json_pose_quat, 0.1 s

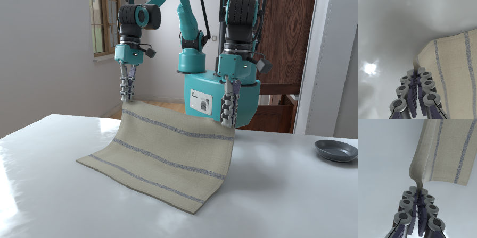R 604 232 1152, 16 12 -98, 93 32 19, 2. L 479 577 1152, 6 0 -100, 94 32 5, 2. Camera 956 1047 1374, -54 -78 -32, -83 56 2
{"right": {"position": [0.604, 0.232, 1.152], "rotation": [0.031, 0.575, 0.812, 0.097], "gripper": 0.002}, "left": {"position": [0.479, 0.577, 1.152], "rotation": [0.021, 0.581, 0.813, 0.018], "gripper": 0.002}}

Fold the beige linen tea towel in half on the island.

{"right": {"position": [0.606, 0.231, 1.149], "rotation": [0.033, 0.577, 0.810, 0.099], "gripper": 0.000}, "left": {"position": [0.481, 0.579, 1.150], "rotation": [0.021, 0.577, 0.816, 0.018]}}
